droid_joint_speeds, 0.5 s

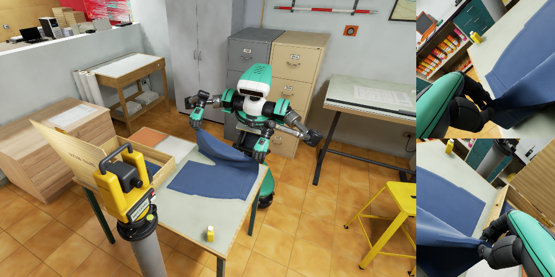R joints 96 61 -46 116 71 -99 44, 527 -237 1033, 2 0 -100, 100 2 2, 0, tips 16 43 122, 20 59 126, 5 56 124, -13 52 122, -28 54 109. L joints 89 56 -55 121 60 -88 51, 548 175 946, 6 0 -100, -99 8 -6, 2, tips 16 -40 123, 22 -57 126, 4 -57 125, -12 -51 122, -28 -53 109. Torso joints 139. Base. Camera 1605 409 1862, -71 -38 -59, -46 89 -1

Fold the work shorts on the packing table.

[0.03, -0.39, -0.20, -0.58, -0.58, 0.38, -0.31, 1.00, 0.000, 0.000, 0.000, 0.000, 0.000, 0.000, 0.000, 0.000, 0.000, 0.000, 0.000, 0.000, 0.000, 0.000, 0.000, 0.08, -0.26, -0.10, -0.50, -0.10, 0.14, -0.22, 1.00, 0.000, 0.000, 0.000, 0.000, 0.000, 0.000, 0.000, 0.000, 0.000, 0.000, 0.000, 0.000, 0.000, 0.000, 0.000, 0.000, 0.000, 0.000, 0.000]
